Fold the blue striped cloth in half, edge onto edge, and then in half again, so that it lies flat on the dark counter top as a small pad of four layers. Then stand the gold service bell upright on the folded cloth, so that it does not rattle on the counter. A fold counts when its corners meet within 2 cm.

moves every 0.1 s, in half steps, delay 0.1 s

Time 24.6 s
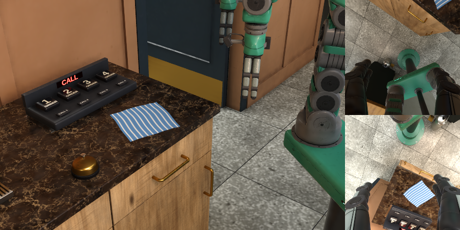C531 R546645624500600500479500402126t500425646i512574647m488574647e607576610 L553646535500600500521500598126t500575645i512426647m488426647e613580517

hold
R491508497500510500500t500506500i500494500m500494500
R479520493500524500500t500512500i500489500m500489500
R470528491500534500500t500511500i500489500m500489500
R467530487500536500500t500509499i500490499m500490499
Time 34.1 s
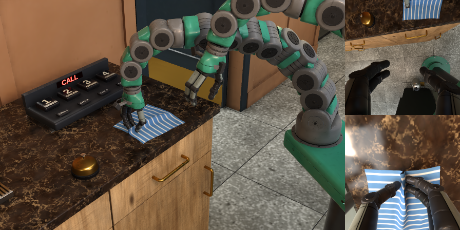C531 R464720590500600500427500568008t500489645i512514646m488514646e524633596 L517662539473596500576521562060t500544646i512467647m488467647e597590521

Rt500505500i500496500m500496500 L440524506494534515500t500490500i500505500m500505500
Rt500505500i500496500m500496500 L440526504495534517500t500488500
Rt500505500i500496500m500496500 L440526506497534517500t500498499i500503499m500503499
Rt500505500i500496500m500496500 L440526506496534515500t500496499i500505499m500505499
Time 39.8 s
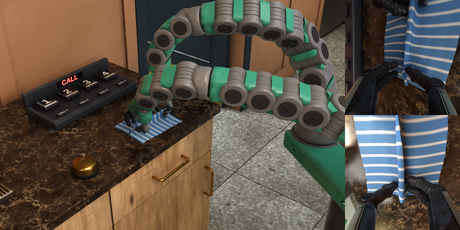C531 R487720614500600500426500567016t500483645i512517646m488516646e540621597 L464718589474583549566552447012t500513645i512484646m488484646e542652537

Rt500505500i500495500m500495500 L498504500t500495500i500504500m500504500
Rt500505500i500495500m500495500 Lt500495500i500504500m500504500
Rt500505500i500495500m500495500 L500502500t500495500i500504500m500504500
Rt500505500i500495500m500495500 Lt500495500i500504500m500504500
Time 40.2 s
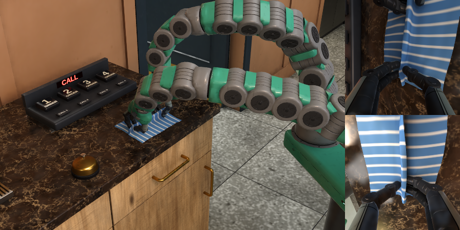C531 R487720614500600500426500567004t500489645i512511646m488510646e540621597 L464719589474583549566552447002t500507646i512489646m488489646e542653537

Rt500505500i500495500m500495500 Lt500495500i500505500m500505500
Rt500505500i500495500m500495500 Lt500496500i500505500m500505500
Rt500505500i500495500m500495500 Li500505500m500506500
Rt500501499i500494499m500494499 Lt500498499i500507499m500507499
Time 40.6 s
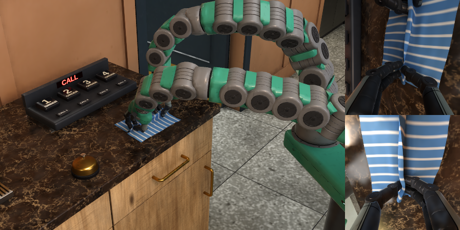C531 R487719614500600500426500567000t500493646i512507647m488507647e540621597 L464719589474583549566552447000t500505647i512491647m488491648e542653537

Ri500493499m500493499 Li500507499m500508499
Rt500506498i500496498m500495498 Lt500495498i500503498m500504498
Rt500511496i500494497m500494497 Lt500490496i500505497m500506497
Rt500514495i500493496m500493496 Lt500487494i500508496m500508496
R500500502500500502500m500492496 L498496500t500486493i500509496m500510495
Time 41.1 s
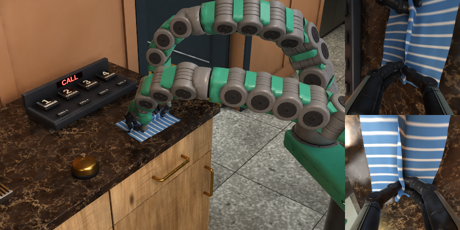C531 R487719614500600500426500567000t500493646i512506647m488505647e540621597 L464719589474583549566552447000t500506647i512493647m488493648e542653537

R497488505501500504500 L496486503503500504500
R493472507503500508500 L495472505505500505500t500487494
R491454510504500510500 L493460507507500507500
R489444510504500512500 L489450508508498509500
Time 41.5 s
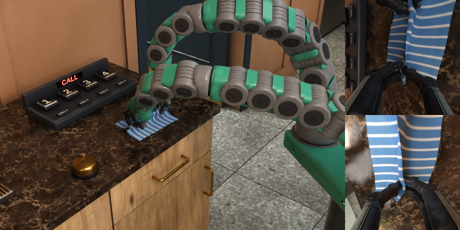C531 R486715615496600501426496567000t500494647i512506647m488506648e542619597 L463714590472581551565555448000t500505647i512493647m488492648e543651537

R488440512506500513500 L487444510510498511500
R488440512506500513500 L488440512510500511500e510484498
R488440512506500513500 L487440510510500511500
R489448510504500512500 L489452508510498509500
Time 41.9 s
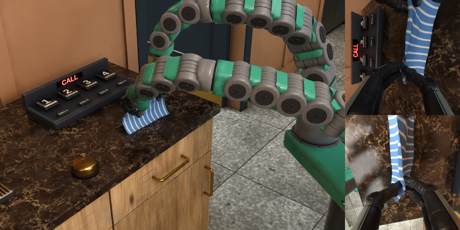C531 R483702618487599505427487567000t500494647i512506647m488506648e548612596 L460702593466575556561563452000t500505647i512493647m488492648e545647536

R493472505503500508500 L495474505
R498492502
R500500500500500500500
hold
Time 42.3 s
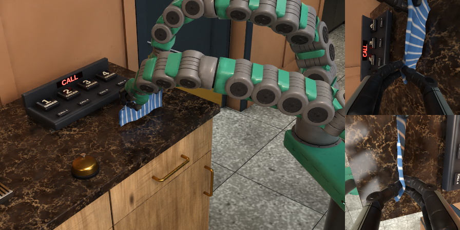C531 R482697619483598507428482567000t500494647i512506647m488506648e551609595 L459697594463573558560566455000t500505647i512493647m488492648e546645536

hold
hold
hold
hold
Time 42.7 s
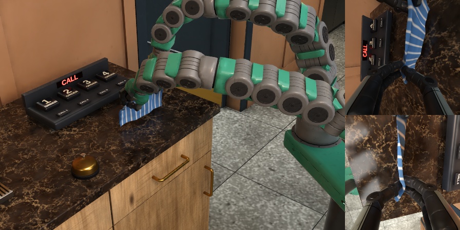C531 R482697619483598507428483567000t500494647i512506647m488506648e551609595 L459697594463573558560566455000t500505647i512493647m488492648e546645536

hold
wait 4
R511522490507500507500 L511520490499502492500
R523542478512500514500 L521542478497506484500
R534546470515500516500 L528546471496506478500
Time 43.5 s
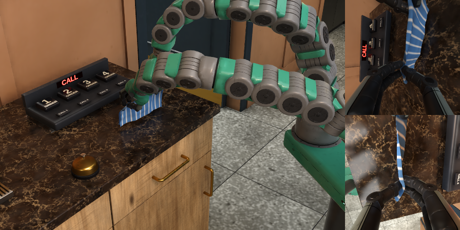C531 R482699618481598508428480567000t500494647i512506647m488506648e552610593 L460699593465573558561565454000t500505647i512493647m488492648e545646535

R537544468514502514500 L530540471494506477500
R539540465514502514500 L533538468494506479500
R539540465512500512500 L531540467497506482500
R537538466512500512500 L533540466499506484500
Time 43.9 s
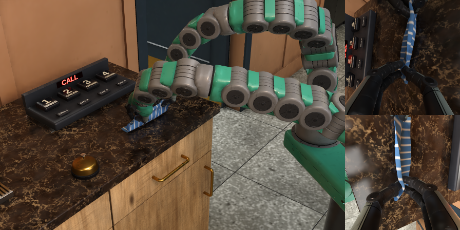C531 R489708612470594518432466565000t500494647i512506647m488506648e562614577 L467708587480580557568553450000t500505647i512493647m488492648e542649532

R535536468512502510500e542534434 L531536469500504488500
R530530475511502508500 L526530473501504492500
R521520480509500507500 L521522480499502494500
R514512490505500503500 L513512490499502496500
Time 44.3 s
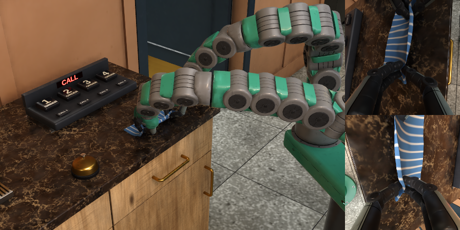C531 R496716605462589525435455562000t500494647i512506647m488506648e570619565 L474716580488581558571548448000t500505647i512493647m488492648e543649526

hold
L500502500500500498500
L500500500
hold
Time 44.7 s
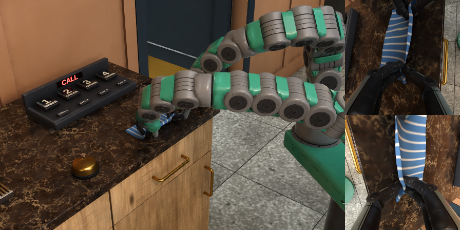C531 R498718604461588527436453561000t500494647i512506647m488506648e572621562 L475718579490581558571546447000t500505647i512493647m488492648e543649525

hold
hold
R504500497t500511495 L504500497m500510496
R505500495t500502497i500500498m500500498 L505500495t500497497i500501498m500502498
R507500493t500485500i500515500m500515500 L507500493t500515499i500485499m500486499
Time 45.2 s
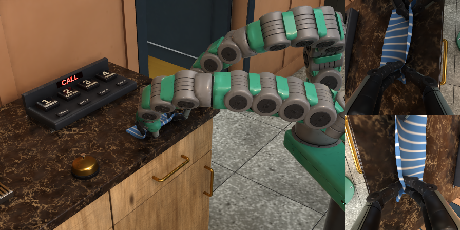C531 R499717604461588527436453561000t500494646i512506647m488506648e572621562 L476718579490581557571546447000t500505647i512493647m488492648e543649525

R507500493t500478500i500525500m500524500 L507498493t500527499i500478499m500478499
R507500493t500478500i500524500m500520500 L507496493t500525500i500479500m500476500
R507498495t500484499m500516499 L505496493t500517499i500485500m500485500
R507498495t500485500 L505498493t500511500
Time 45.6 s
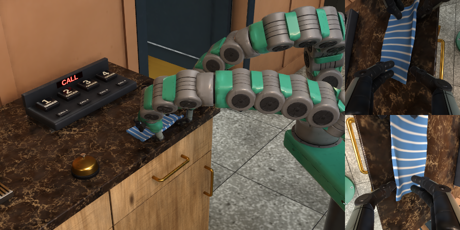C531 R500717602461588527436453561034t500476645i512529647m488526647e574621561 L477717577490581558571546447037t500527645i512473646m488471647e544647524

R505494493499498496500t500487500m500505500 L504494489t500509500
R498470488500480478500t500488501e482466527 L491472469t500508501
R490444487501460459500e457436562 L481446446t500506501i500499500
R481446495502444461500t500501500e454434578 L497440432496500499500t500500501
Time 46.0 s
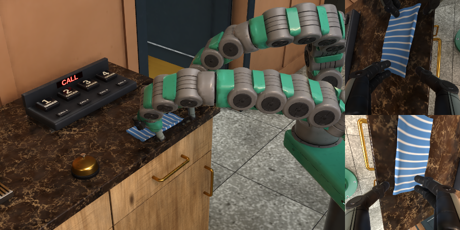C531 R500712600468592524425460553054t500462645i512533646m488533647e574618562 L476713572490581557571546447052t500537645i512468646m488467647e544645521

R476466500500434474500t500505500 L520448426489502496500t500497500
R471482499499428480500 L541454426487502494500
R471488495499426480500 L553458427485502492500
R468488491499428480500 L559464428485502492500
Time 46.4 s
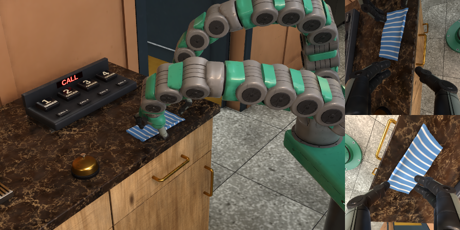C531 R496706598479597512403478509051t500465645i512533646m488533647e565607578 L482702556492585551572540444051t500535646i512467646m488467647e548636513

R464486492499428482500 L557462428483502493500
R466488491497428482500 L557466426482502491500
R466488491497428480500 L557462426485502492500
R466488489499428482500 L559464428484502490500
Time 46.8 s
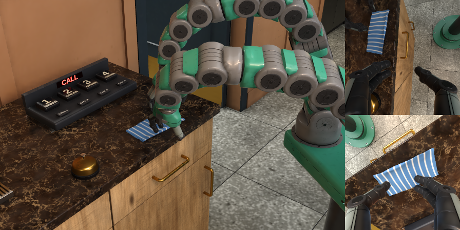C531 R489703596490599502410492457050t500466645i512533646m488533647e553605590 L494694540496591541573531439050t500535646i512467646m488467647e558622505

R468492491499432482500 L559464428482502491500
R479492493500458490500 L559462428482502491500
R492500499499486496500 L557464428484502490500
L559464428485502492500
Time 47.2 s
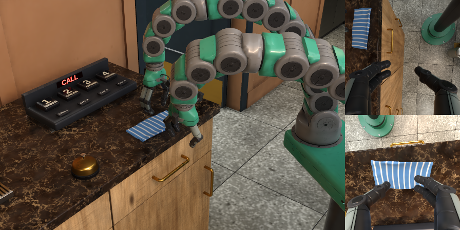C531 R483701595500600500432500426050t500466645i512533646m488533647e542608596 L507686525501595530574520436050t500535646i512467646m488467647e567611498

L561466427483502493500
L559466428482502491500
L557462428482502491500
L557462426485500492500
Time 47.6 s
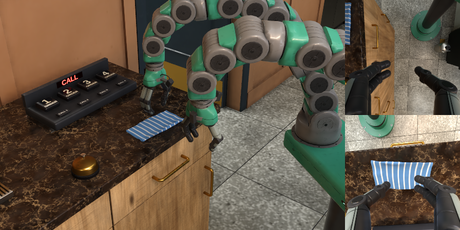C531 R483701595500600500432500426050t500466645i512533646m488533647e542608596 L520679509505598519574509433050t500535646i512467646m488467647e577602493

L554468432485500492500
L536480458489502494500
hold
hold
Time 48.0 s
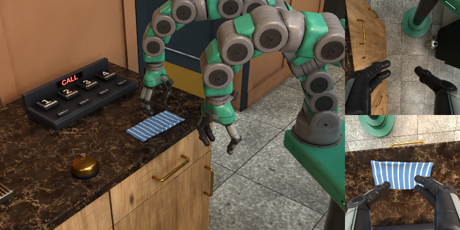C531 R483701595500600500432500426050t500466645i512533646m488533647e542608596 L529673497509599510574501432050t500535646i512467646m488467647e585596490

hold
R499536504500504500500
R497570509500510500500
R498578511500512500500
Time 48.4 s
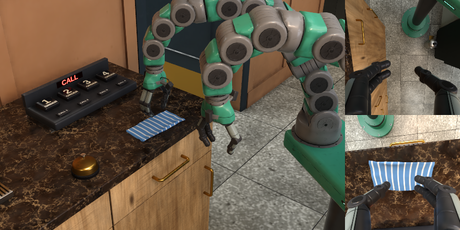C531 R483706596501600500431500428050t500466645i512533646m488533647e541609596 L529674497509599510574500432050t500535646i512467646m488467647e585597491

R495564509500510502500
R501548506
R500530502
R500514500
